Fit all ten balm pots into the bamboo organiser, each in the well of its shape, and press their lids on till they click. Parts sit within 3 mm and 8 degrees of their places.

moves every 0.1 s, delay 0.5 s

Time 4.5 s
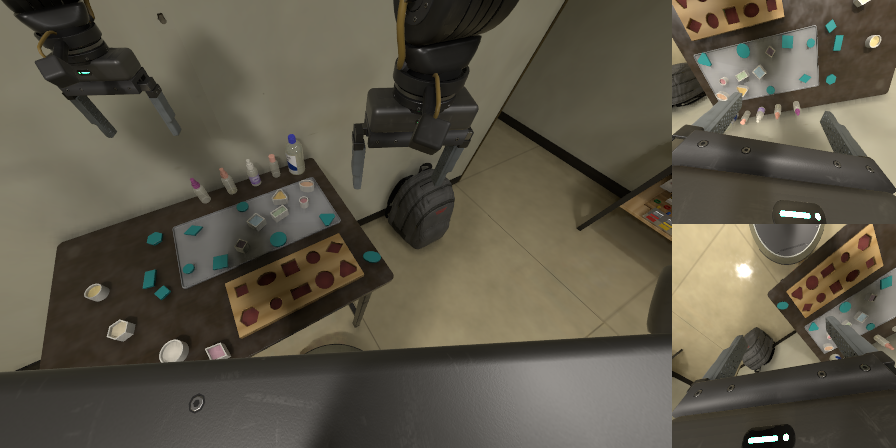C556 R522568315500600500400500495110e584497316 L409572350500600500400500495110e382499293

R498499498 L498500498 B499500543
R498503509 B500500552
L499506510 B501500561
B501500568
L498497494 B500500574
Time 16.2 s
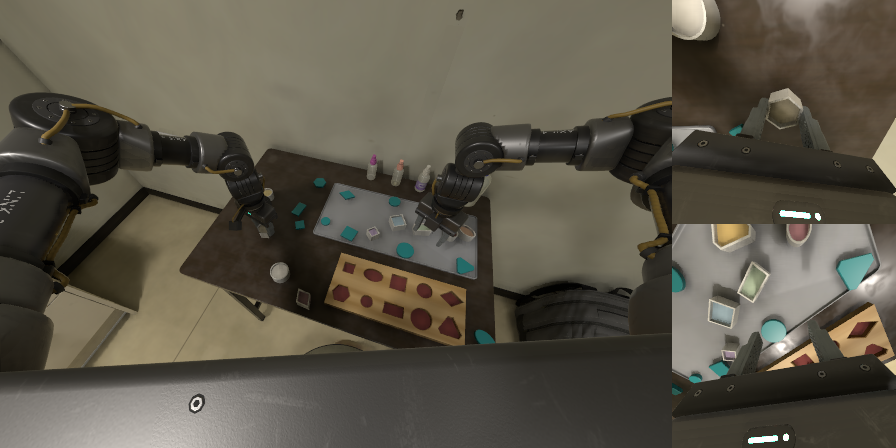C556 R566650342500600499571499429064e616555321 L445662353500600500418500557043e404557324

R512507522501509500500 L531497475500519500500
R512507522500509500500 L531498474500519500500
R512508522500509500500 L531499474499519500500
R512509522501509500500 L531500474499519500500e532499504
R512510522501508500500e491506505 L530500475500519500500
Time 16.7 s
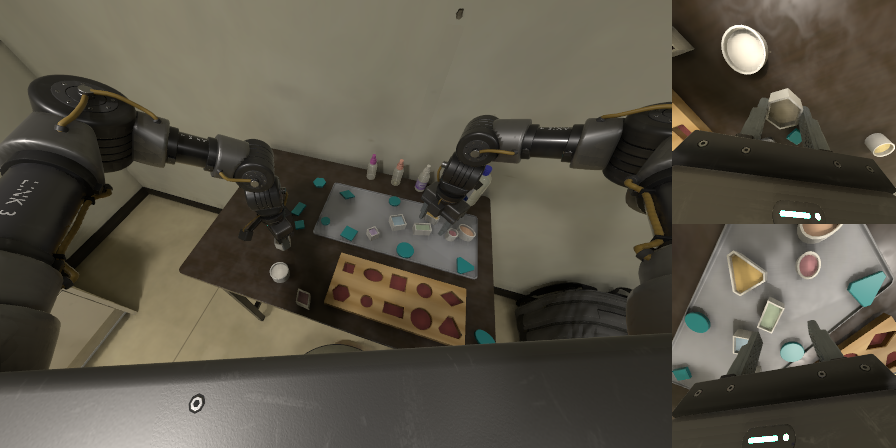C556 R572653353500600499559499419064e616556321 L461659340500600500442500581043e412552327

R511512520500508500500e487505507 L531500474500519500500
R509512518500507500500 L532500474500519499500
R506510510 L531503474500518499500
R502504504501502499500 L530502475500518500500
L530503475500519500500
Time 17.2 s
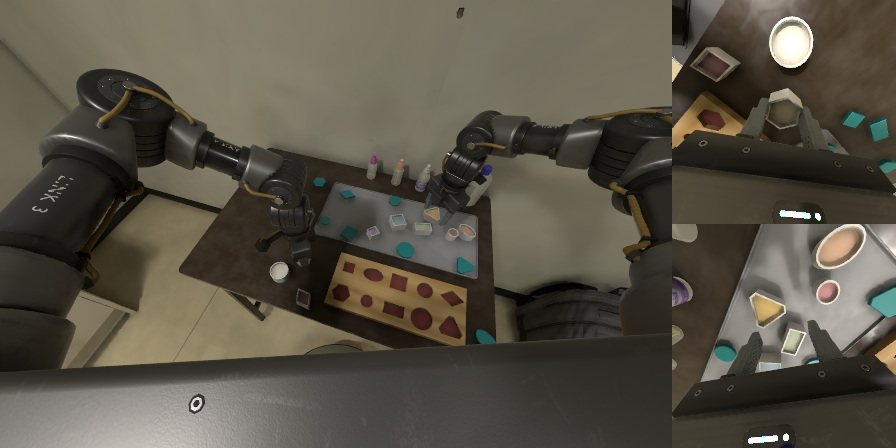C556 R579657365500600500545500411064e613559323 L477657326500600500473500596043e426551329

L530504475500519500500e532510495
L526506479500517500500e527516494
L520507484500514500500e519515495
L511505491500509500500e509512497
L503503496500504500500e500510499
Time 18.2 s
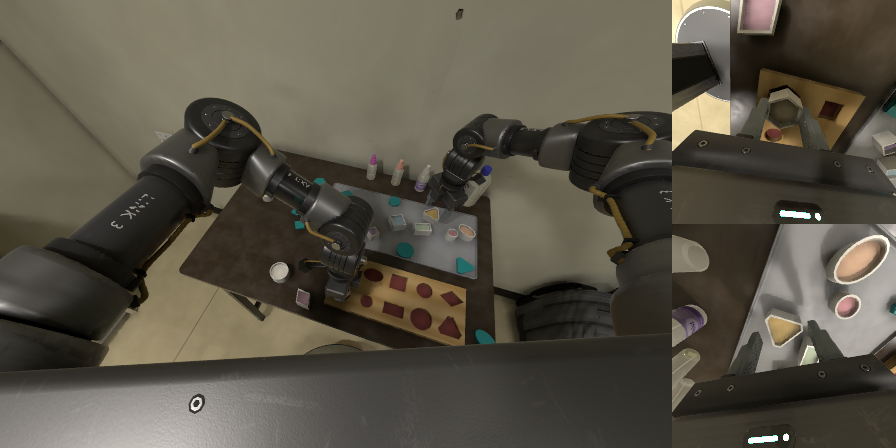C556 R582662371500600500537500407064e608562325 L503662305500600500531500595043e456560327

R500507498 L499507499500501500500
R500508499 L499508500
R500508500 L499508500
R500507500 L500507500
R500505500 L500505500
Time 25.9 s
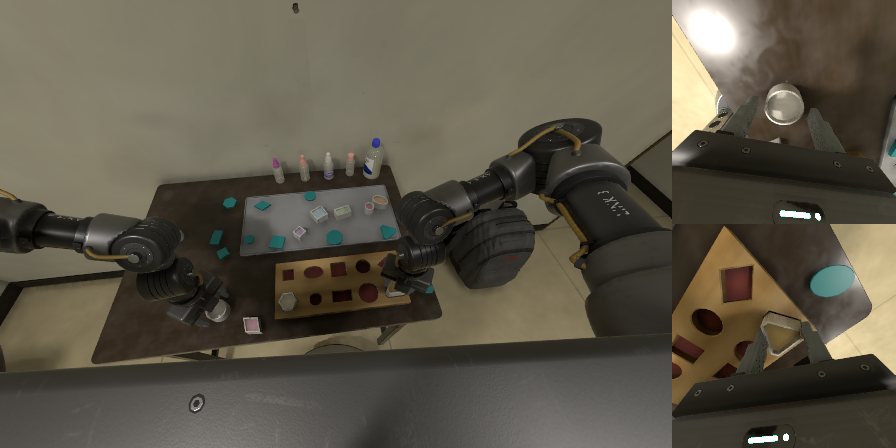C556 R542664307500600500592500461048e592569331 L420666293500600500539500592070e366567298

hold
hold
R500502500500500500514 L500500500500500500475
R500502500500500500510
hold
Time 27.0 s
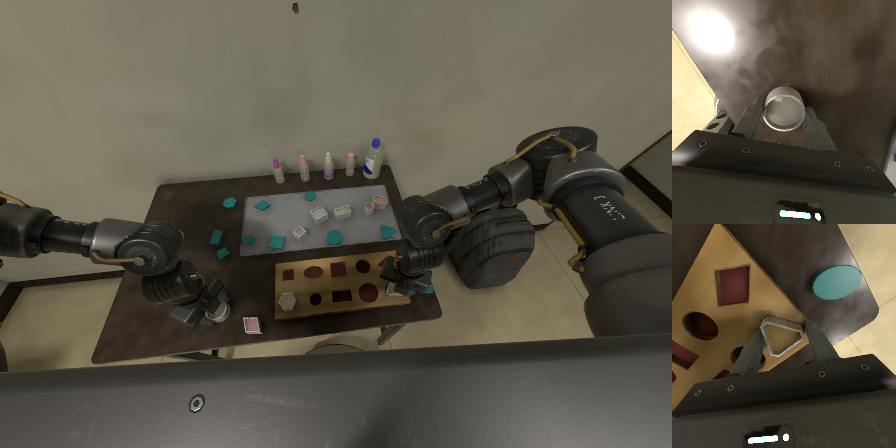C556 R542667307500600500592500461058e592572330 L420669293500600500539500592054e366569297

R498477511500505500500 L523475508e526481529
R496482522500509500500 L538477513500499500500
R495489531500512500500 L547483516
R495495536500512500500e500487502 L551488516
R493498537500512500500 L551493513
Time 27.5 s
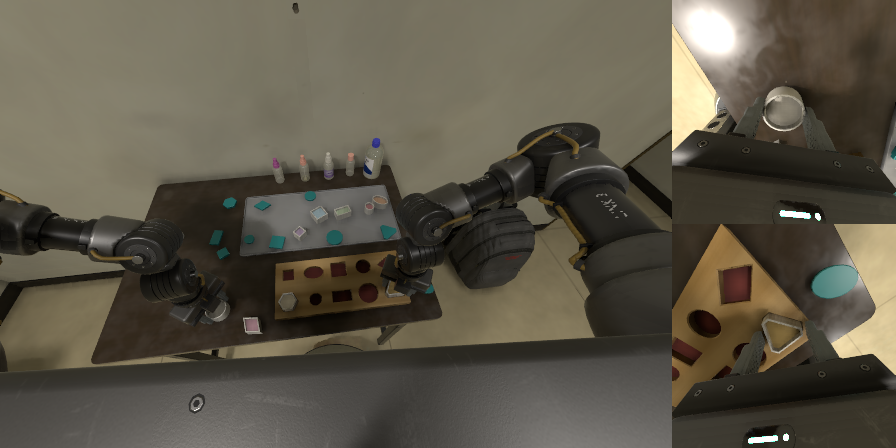C556 R542664307500600500592500461058e592571330 L421666293500600500538500592053e366568298

R492498537500512500500 L552495511
R493499536500512500500 L552497510
R493500537500512500500 L553498510
R493500537500513500500 L554499508500499500500e557500514
R493501537501513500500 L553500507e557499510
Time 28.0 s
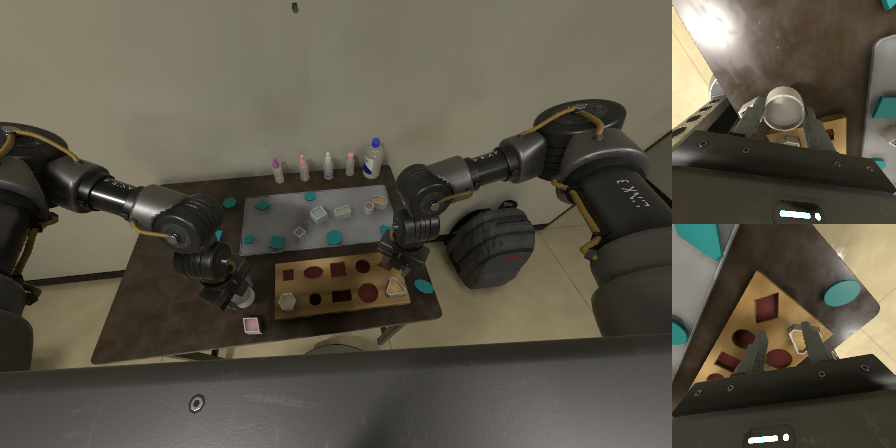C556 R539657319500600500585500448048e592562331 L439657299500600500538500593053e386561316

R493501537501512500500 L553501506
R493501536501512500500 L552502504
R492501536500512500500 L553503503
R493503536500512500500 L553504502
R494503536501512500500 L553505500
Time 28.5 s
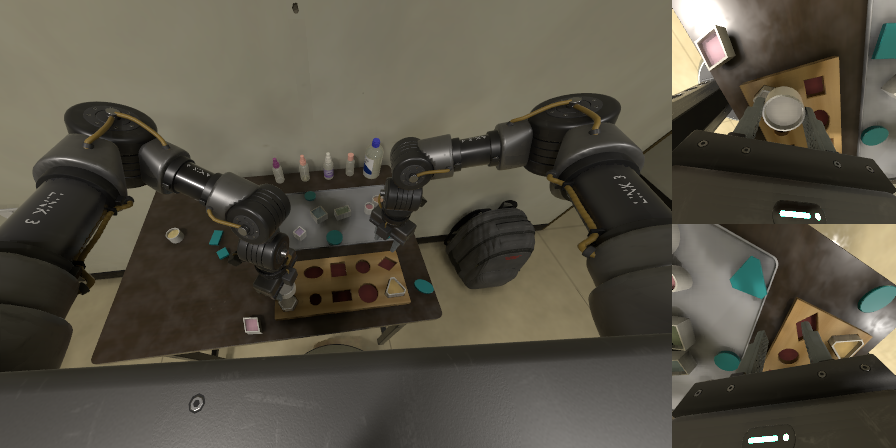C556 R535657340500600499570499428048e589560333 L469656305500600500537500593053e416561327

R493503537501512500500 L553505499e551504491
R493504537501512500500 L551506497501499499500
R493505535501512500500 L547507497
R494507530501511500500 L537508496
R495508525500510500500 L527508497500500500500
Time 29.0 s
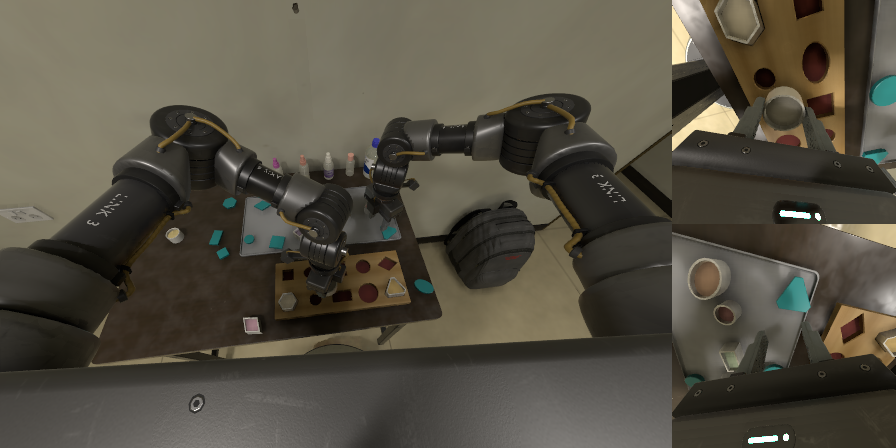C556 R532658359500600499553499415048e581561334 L496657307500600499537501593053e443563328

R498506514500506500500 L514506498
R499502506 L505502499
R500501501
L500500500
hold
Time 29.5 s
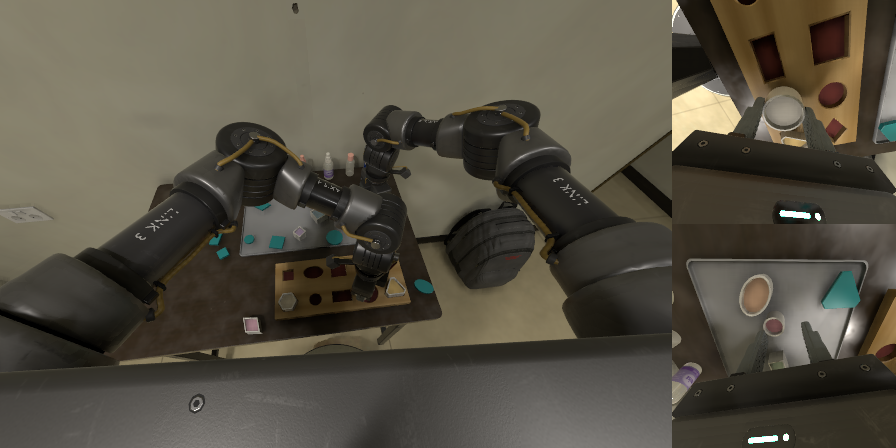C556 R528661377500600500534500406048e566565335 L520661305500600500536500593053e466567323

hold
R500502500 L498501499
R500505499 L498503499
R500508499 L498506500
R500509500 L499509500
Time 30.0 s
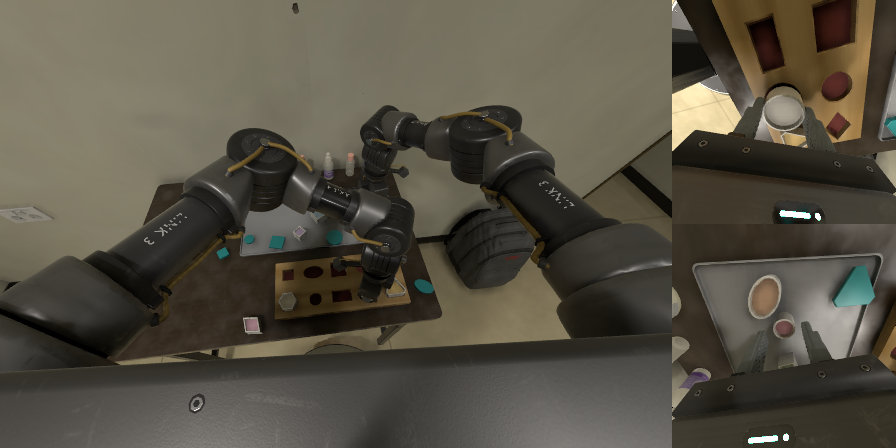C556 R528662379500600500530500405048e561567335 L522662305500600500536500593053e470568321

R500508500 L500509500
R500506500 L499508500
R500505500 L499505500
L499503500
hold
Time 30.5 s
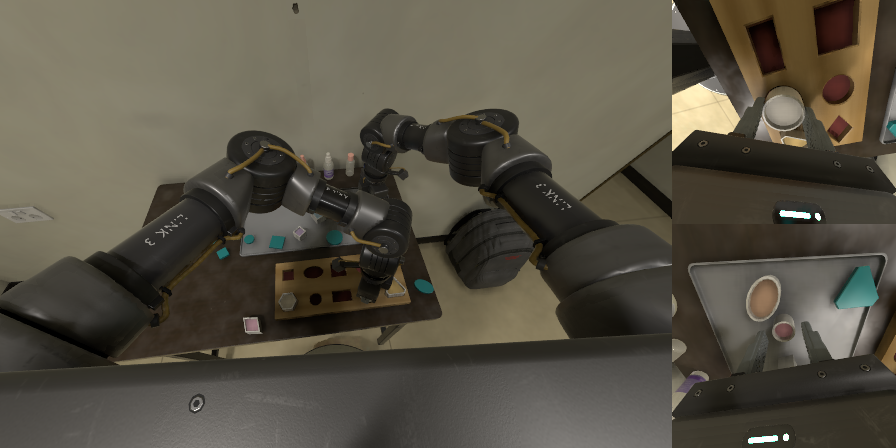C556 R528665379500600500530500405048e561568335 L522664305500600500536500593053e469569321

R500500500 L499501500
R500500500500501500475 L499501500500500500515
L499501500500500500511
hold
hold
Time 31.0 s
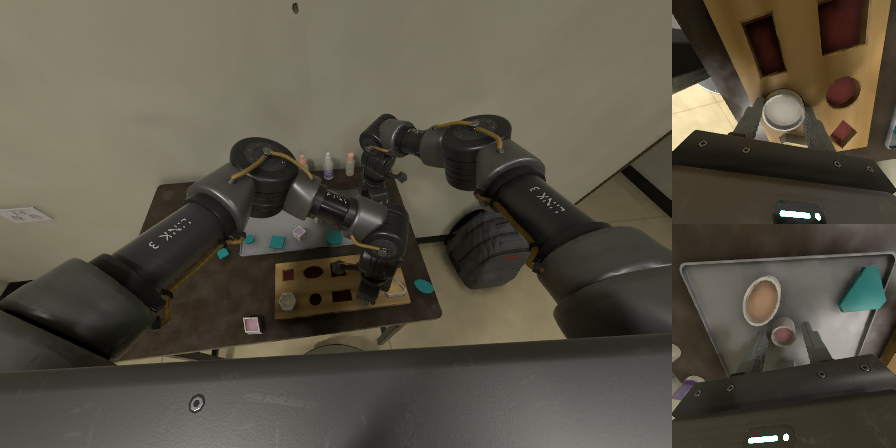C556 R528667379500600500530500405048e559570334 L522667305500600500536500593053e469572320

hold
hold
R500498499 L500498500
R499489498 L498489501
R497479495 L492479502500500500494
R493478488e514481503 L475479507
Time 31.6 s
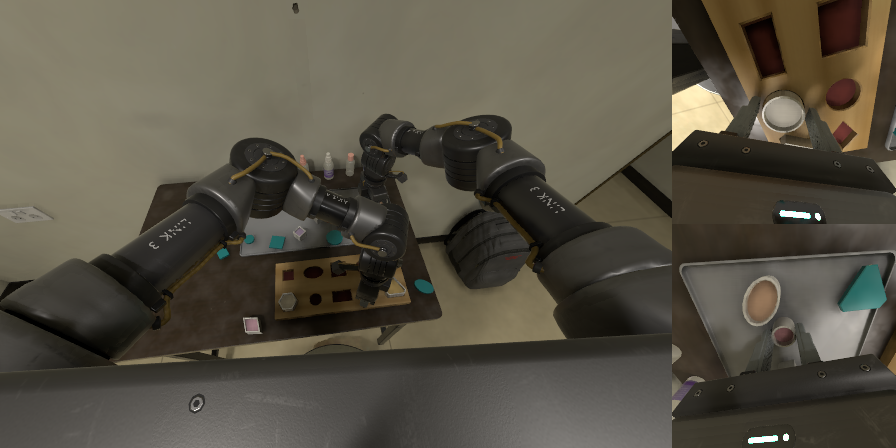C556 R528667379500600500530500404031e560570334 L522667305500600500536500593064e469572320

R488483479500499500500 L457484513e460483516
R486490474 L446490517
R484493473 L444493517
R485496473 L444496517
R485496473 L446497517
R485497472 L445498516
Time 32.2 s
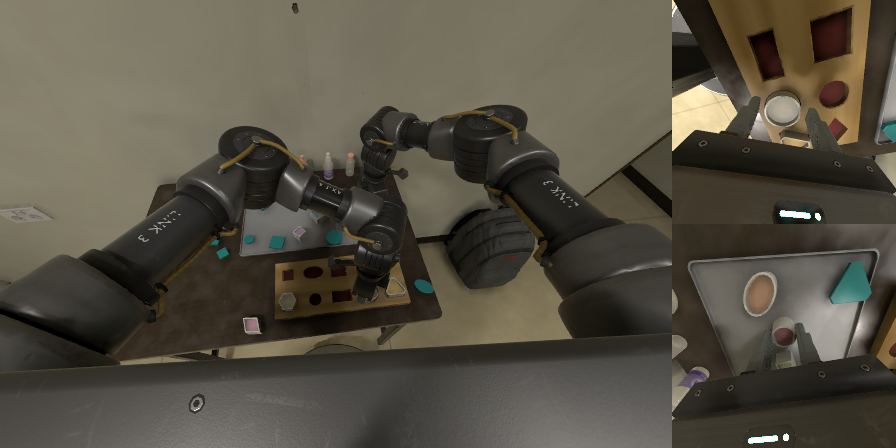C556 R527661377500600500530500404031e563565335 L517661306500600500536500593062e464567323

R485498472 L444499516e446490498
R485499472e496499500 L444500517500501501500
R485499473e492494501 L445499517
R485499473e488493502 L446500516
R485499472500499500500e489498501 L445500516
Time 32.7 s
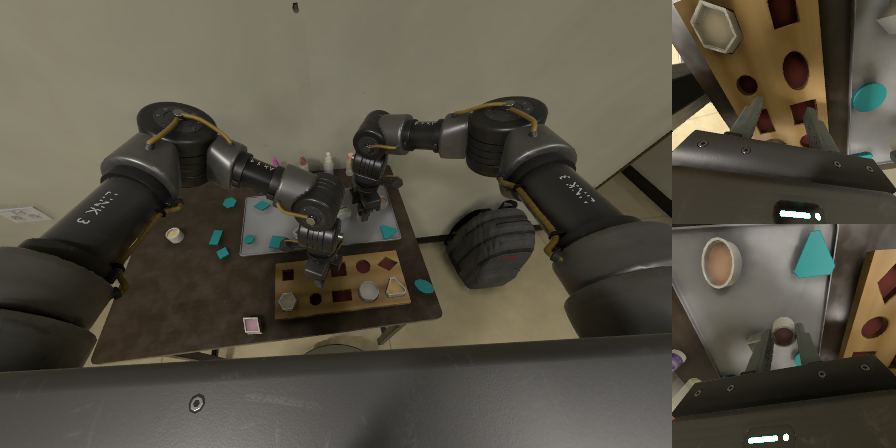C556 R519657363500600500530500405031e568563336 L489657315501600500536500593058e436562329

R485499472 L445501517
R485500472 L445500518
R485501473e483497500 L445501516
R485501473e481493500 L445501516500500500500
R485501473 L445502516
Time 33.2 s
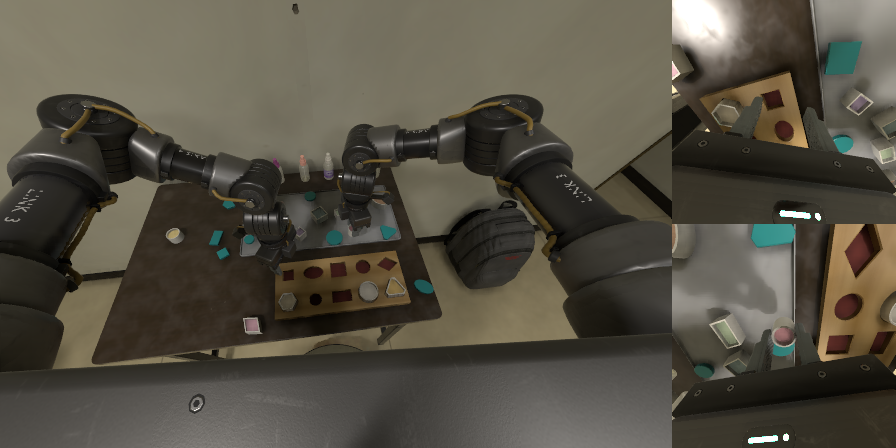C556 R512657349500600500530500405031e565562336 L460657324500600500537500593058e408558326

R486501472 L445502517
R486501472499499500500 L446502517
R485502473 L445503517e477495481
R485502473e476496497 L446503517
R485503473e472494496 L445503517
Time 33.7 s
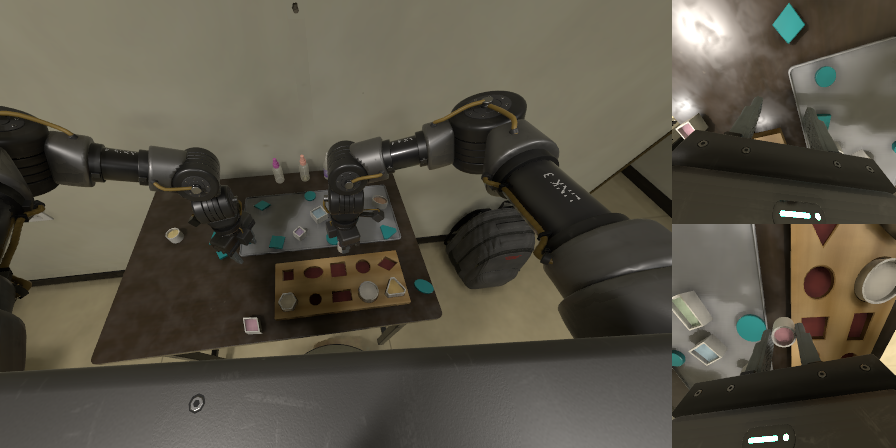C556 R504657335500600501531501405031e558561336 L432658332500600500537500593058e384555315

R485503473e474499495 L445504516500501500500
R485503472 L445504517
R486504473 L450505516
R486505473 L454505515e497511495
R487506476 L463506511
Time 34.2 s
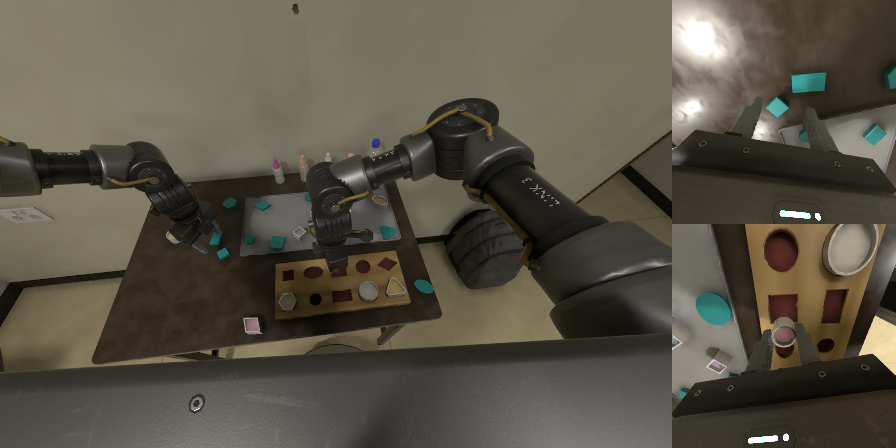C556 R496658320500600500532500405031e549563334 L403659341500600500537500593058e370553305

R489507479 L473506508
R493505487 L486504505
R498503495 L495502502
hold
hold
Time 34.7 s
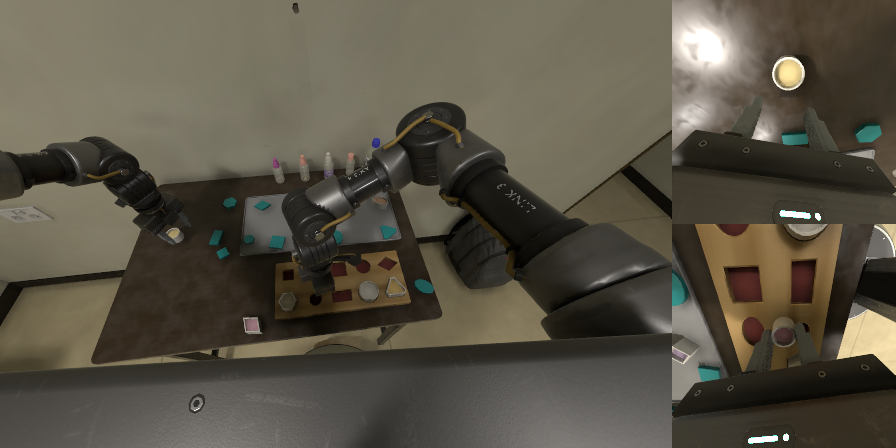C556 R488660306500600500532500405031e537565331 L376661350501600499538500592058e366556301

hold
hold
R501501500 L500502500
R502504499 L500505500
R502507499 L500508500
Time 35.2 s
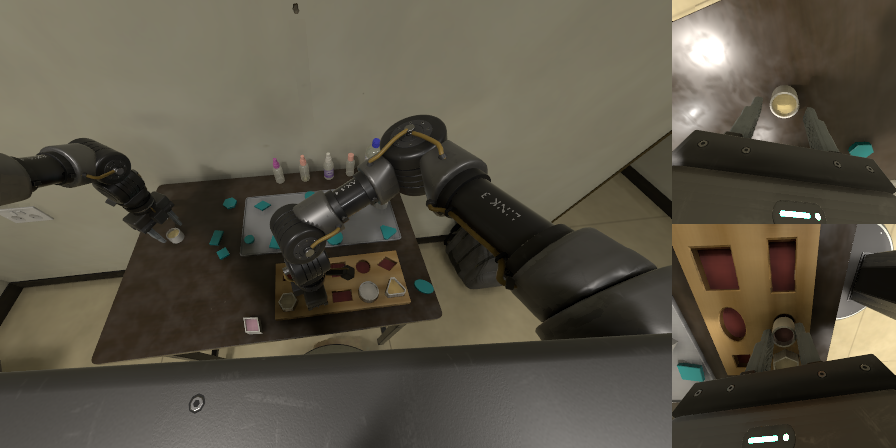C556 R485662301500600500532500405031e532568329 L369664352500600500538500592058e367558301

R501508500 L500508500
R500508500 L500507501
R501509500 L501507501
R501506500 L501505500
R501504500 L500503500
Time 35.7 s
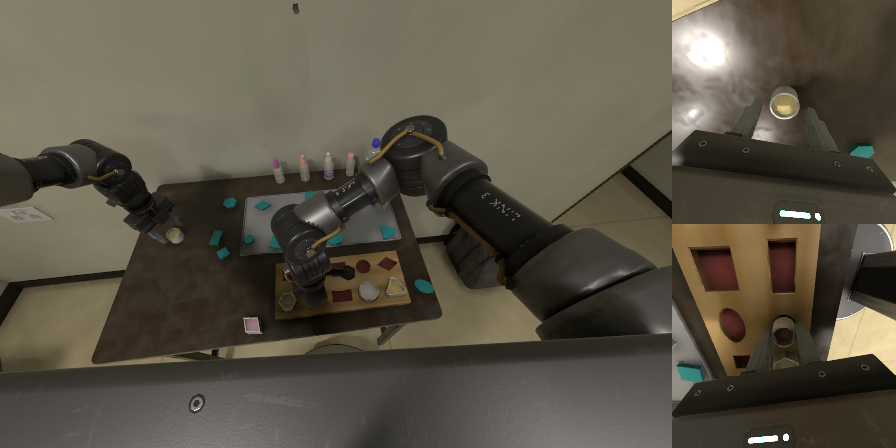C556 R486663301500600500532500405031e532568329 L369665352500600500538500593058e367559301

hold
hold
hold
R501502500500500499514 L501499500501500500475
R501502500500500499511
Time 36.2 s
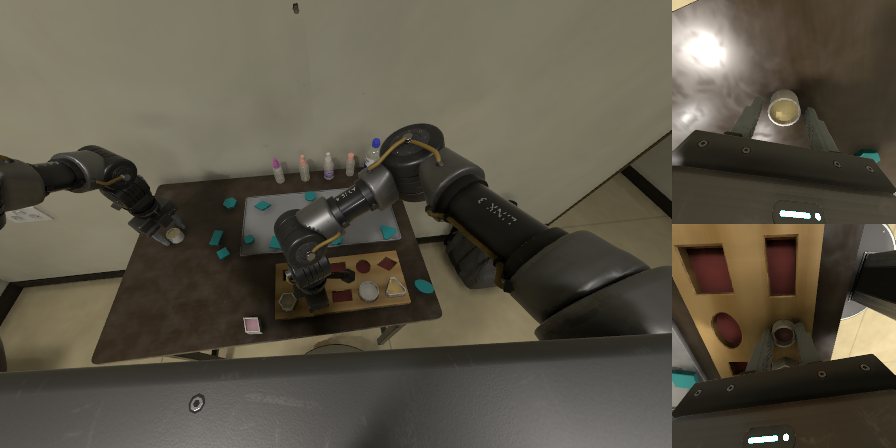C556 R486667300500600500532500405031e533571329 L369669352500600499538500592058e369562302

L500500500500500500500
L500500500
hold
hold
hold
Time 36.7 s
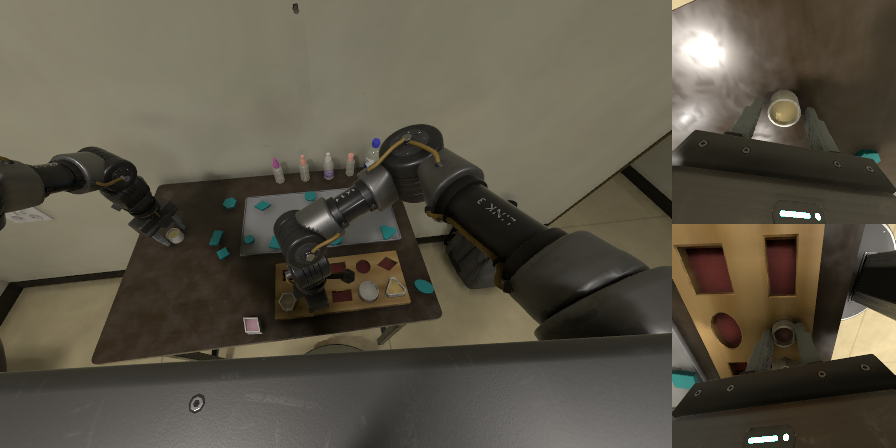C556 R486667300500600500532500405031e532571329 L369669352500600500538500593051e368562302

R499499500 L500500500500500500490
R500493500 L503496499
R500481500 L509487498
R503476505500501500511 L522482496
R509479514500504500500 L538483493
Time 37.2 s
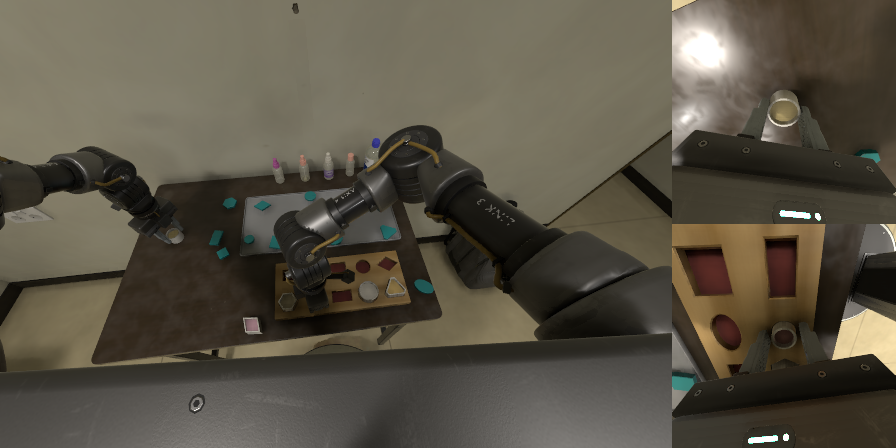C556 R486667300500600500532500405042e532572328 L369669352500600500538500592041e368562302

R515487523500507500500 L549488491
R518493528500508500500e525488509 L554491491e507493509
R519497530500507500500 L554494492
R519498531500507500500 L554495491
R519499530500508500500 L553497489
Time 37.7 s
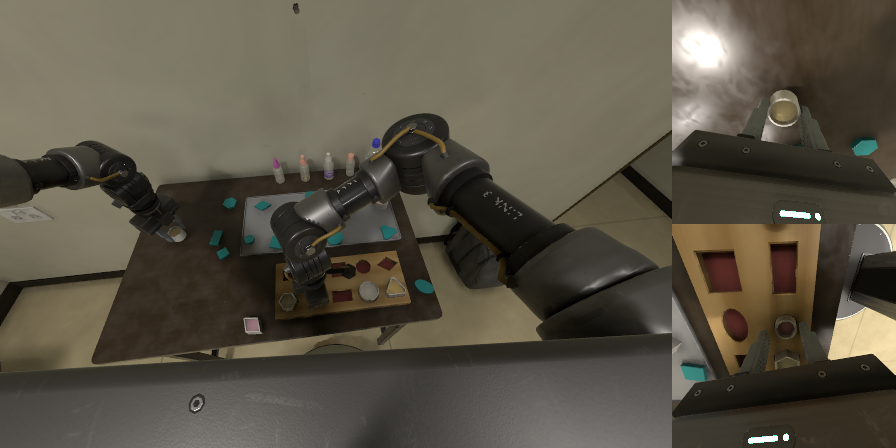C556 R487660302500600500531500405042e533567330 L375664351500600500538500593041e367559301

R519499530500508500500 L554497490
R519499531500508500500 L554497490e525501520
R519500531500507500500 L555497491500499500500
R520500531501507500500 L554498490
R519501530501508500500 L554499490
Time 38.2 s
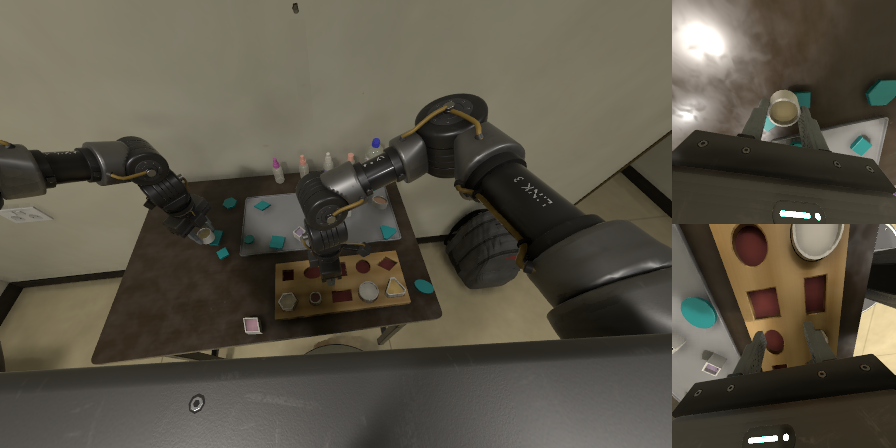C556 R495657317500600500518500402053e545562334 L402660346500600500538500593041e371556305

R518500530500508500500 L553499490
R518500530500507500500 L553499490e540505520
R519500531500507500500 L554499490e542503519
R520501530500508500500 L554499491e544504517
R519501530500508500500 L554500491e544506514
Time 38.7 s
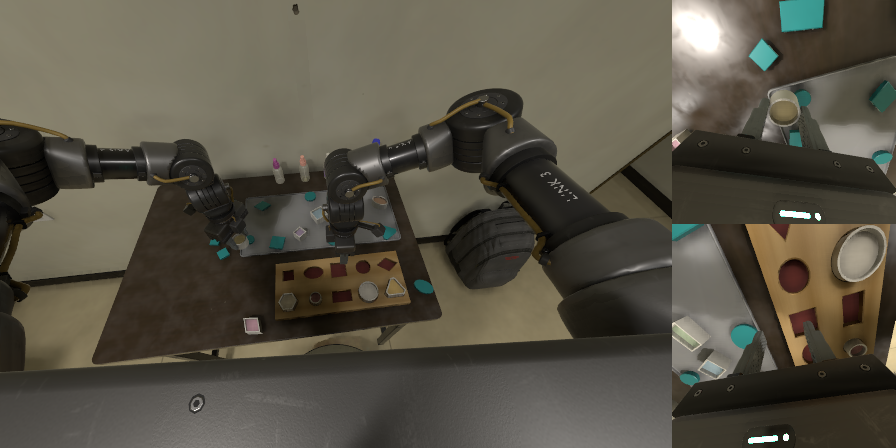C556 R505657333501600500504500400053e558561336 L430659341500600501537500593041e383558314

R519501530501507500500 L554500490e546506512
R518502530501507500500 L553500490e549506510
R518502531501508500500 L554501490e549507507
R519502531500508500500 L554501490e549507504
R519502530500507500500 L553501490500499500500e552504502
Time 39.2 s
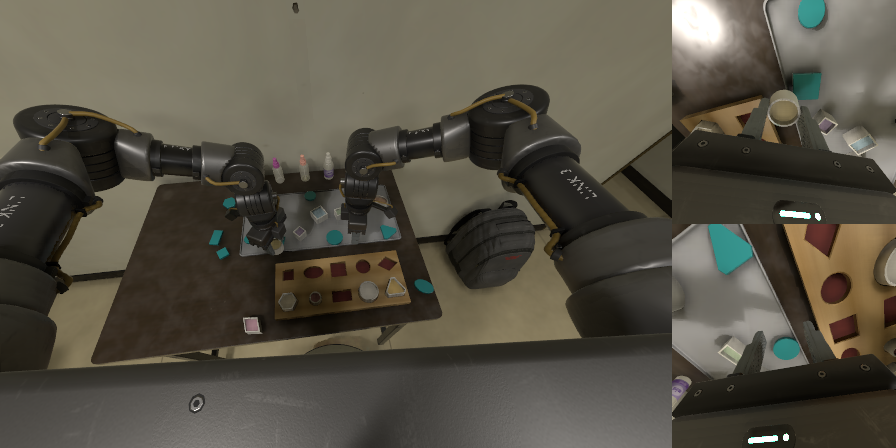C556 R515657348500600499490500400053e566560336 L458658336500600500537500593041e403560324

R519502529500507500500 L553502490
R518502530501508500500 L553502491
R518503530501508500500 L552503491
R518504530500507500500 L549504491
R517505528500507500500 L543504492
